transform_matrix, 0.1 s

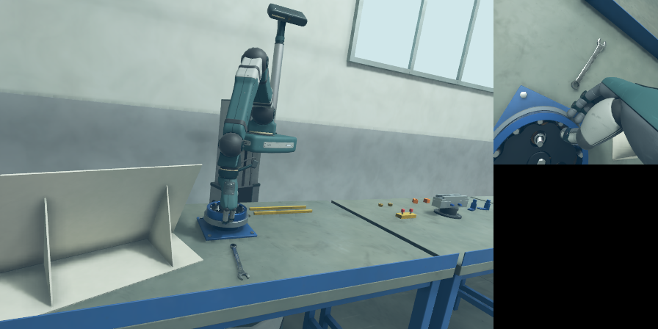R 356 -381 78, -47 29 -83, 69 -47 -55, 19, tips 15 29 124, 21 64 125, 4 64 125. Base. Camera 1010 -874 404, -75 63 -18, 63 77 10
matrix: 0.556 0.686 -0.470 0.356 0.831 -0.472 0.294 -0.381 -0.020 -0.554 -0.833 0.078; gripper: 0.019; thumb: 0.015 0.029 0.124; index: 0.021 0.064 0.125; middle: 0.004 0.064 0.125
base: 0.000 0.000 0.000

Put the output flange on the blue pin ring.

matrix: 0.557 0.685 -0.469 0.356 0.830 -0.473 0.295 -0.381 -0.020 -0.554 -0.832 0.084; gripper: 0.020
